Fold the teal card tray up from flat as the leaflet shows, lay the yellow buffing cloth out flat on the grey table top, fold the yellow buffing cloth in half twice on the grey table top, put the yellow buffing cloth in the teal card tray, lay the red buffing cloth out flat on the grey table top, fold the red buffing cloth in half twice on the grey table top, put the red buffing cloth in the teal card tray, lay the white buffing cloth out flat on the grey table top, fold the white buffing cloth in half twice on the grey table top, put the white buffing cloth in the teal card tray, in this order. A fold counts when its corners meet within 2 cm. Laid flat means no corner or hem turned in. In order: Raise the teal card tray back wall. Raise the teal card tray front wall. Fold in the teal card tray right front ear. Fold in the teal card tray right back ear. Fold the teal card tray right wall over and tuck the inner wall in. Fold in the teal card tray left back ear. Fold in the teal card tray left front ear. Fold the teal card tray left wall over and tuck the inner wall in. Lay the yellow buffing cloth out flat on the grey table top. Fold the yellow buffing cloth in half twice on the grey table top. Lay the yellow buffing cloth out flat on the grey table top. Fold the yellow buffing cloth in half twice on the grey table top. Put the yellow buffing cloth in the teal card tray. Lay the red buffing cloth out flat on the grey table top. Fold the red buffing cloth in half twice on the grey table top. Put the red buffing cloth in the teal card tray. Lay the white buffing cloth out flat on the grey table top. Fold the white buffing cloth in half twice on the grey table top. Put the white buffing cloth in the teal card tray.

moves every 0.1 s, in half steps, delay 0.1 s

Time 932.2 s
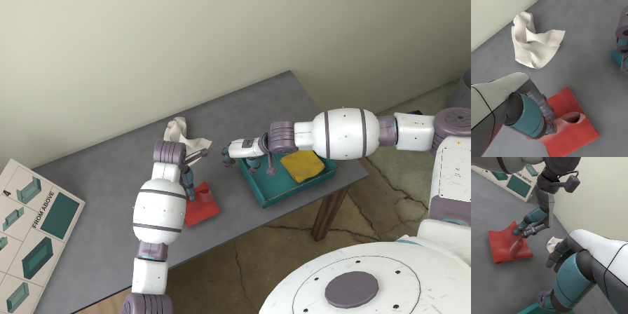C559 R489783411493600502407493535051t522522653i530594655m506594655e629708389 L445799394523585452537447424000t521453655i530435656m505436656e427764290

L494508511489500494500e489476524
L493512512488500493500e494472528
L492514514485500494500e496470532
R500500500 L491512516485500494500e497468535
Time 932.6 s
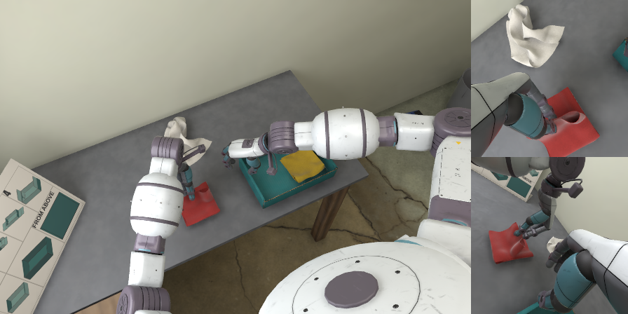C559 R489783411493600502407493535051t522522653i530594655m506594655e629708389 L444801396527579445534439428000t521453655i530435656m505436656e425758296

L492516514488500493500
L492512514489498494500e500472530
L494514511489498494500
L494514511489500494500e500470530
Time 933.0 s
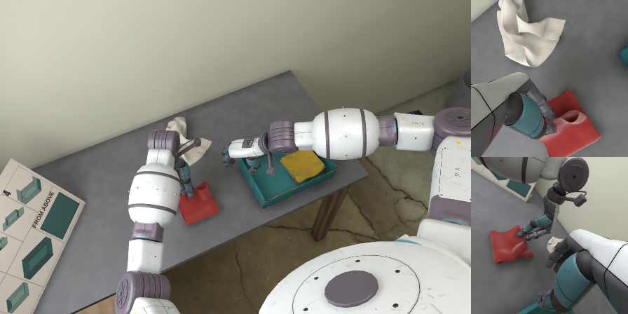C559 R489783411493600502407493535051t522522653i530594655m506594655e629708389 L442804399530572438532431435000t521453655i530435656m505436656e426752303

L496514507491500495500
L496506507495500497500e497478519
L499504502496500498500
hold
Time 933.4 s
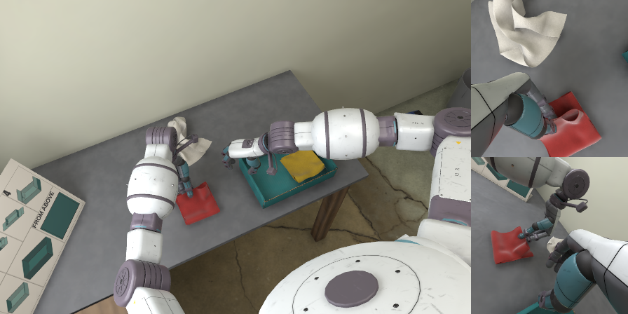C559 R489783411493600502407493535051t522522653i530594655m506594655e629708389 L442806400532567433529426439000t521453655i530435656m505436656e426748306

hold
L499500502502500501500
hold
hold
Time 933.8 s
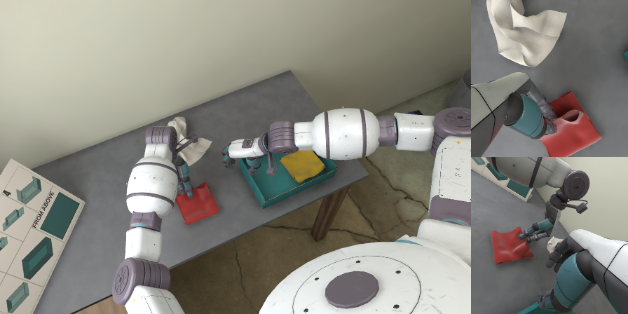C559 R489783411493600502407493535051t522522653i530594655m506594655e629708389 L442806400533567433529426440000t521453655i530435656m505436656e426748307

hold
L502500501e495492504
L501500503498500499500
L498500508e494482511
L498502508498500499500
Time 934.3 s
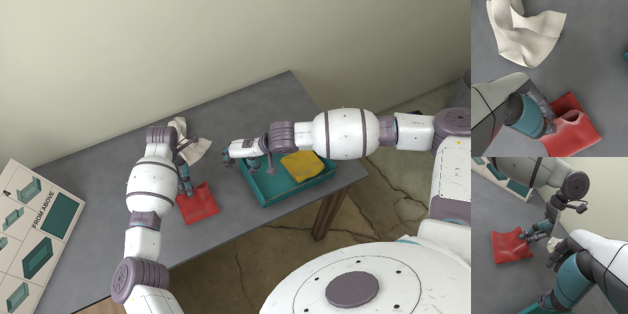C559 R489783411493600502407493535051t522522653i530594655m506594655e629708389 L442806401532567433529426440000t521453655i530435656m505436656e425746307

L495502509498500499500
L495500509
L495500509498500499500
L496502507
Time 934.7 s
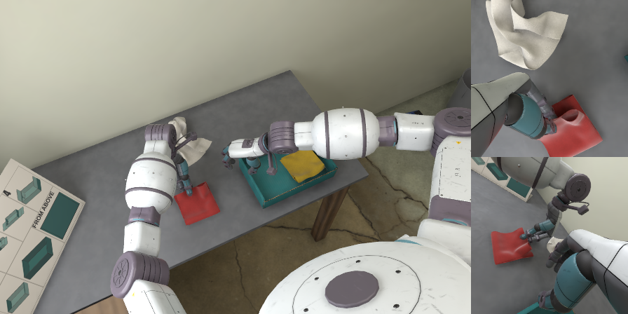C559 R489783411493600502407493535051t522522653i530594655m506594655e629708389 L441806402533566432528425441000t521453655i530435656m505436656e426744310

L497502505
L498502504
hold
hold
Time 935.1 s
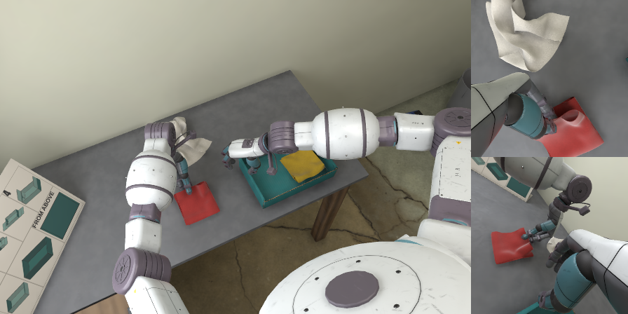C559 R489783411493600502407493535051t522522653i530594655m506594655e629708389 L440807404533565432528424441000t521453655i530435656m505436656e427743312

hold
hold
L499500502497500501500
L496500503496500500500
Lt501489497i500506498m501503498
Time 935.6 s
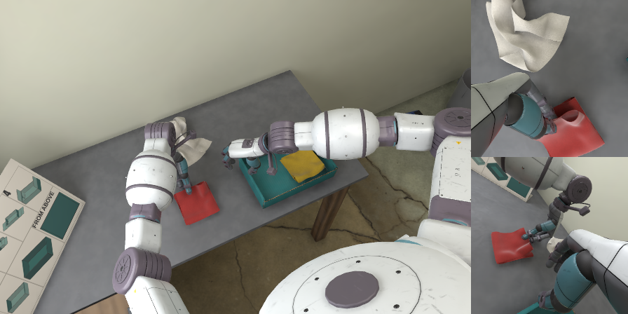C559 R489783411493600502407493535051t522522653i530594655m506594655e629708389 L440807404533564431528424442000t521453655i530435656m505436656e428742313

Lt501496498i500497500m501498499
Lt500501499i500494500m501494499
Lt500502499i500493500m500495499
Lt500503499i500497498m500496499
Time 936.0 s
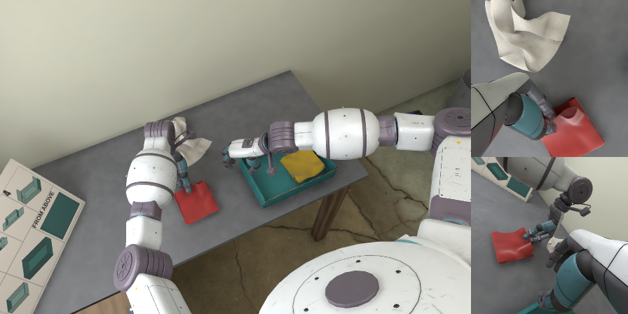C559 R489783411493600502407493535051t522522653i530594655m506594655e629708389 L440807404533564431528423443000t521452654i530432656m506432655e428742313

Li500500499m500498500
Lt500501500
Lt500503500i500498500m500498500
Li500498500m500498500
